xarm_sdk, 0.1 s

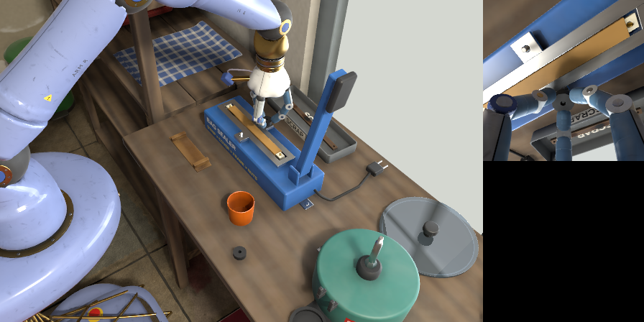R 601 -3 888, 0 1 -100, 89 46 1, 20, tips 0 -19 145, 16 8 145, -16 10 145. Base. Camera 112 -604 1562, 39 56 -73, 82 -57 0
arm.set_servo_cartesian([600.7, -2.5, 887.8, 179.7, -0.6, 117.7])
arm.set_gripper_position(121)
arm.move_thumb(0.0, -18.6, 145.3)
arm.move_index(15.5, 8.0, 145.4)
arm.move_middle(-15.6, 9.6, 145.2)
base.move(0.0, 0.0, 0.0)

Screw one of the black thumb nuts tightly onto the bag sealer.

arm.set_servo_cartesian([600.7, -2.6, 888.1, 180.4, -0.7, 90.1])
arm.set_gripper_position(32)
arm.move_thumb(0.0, -8.2, 140.5)
arm.move_index(1.2, 2.1, 138.2)
arm.move_middle(-2.0, 1.0, 137.4)
base.move(0.1, -0.1, 0.0)
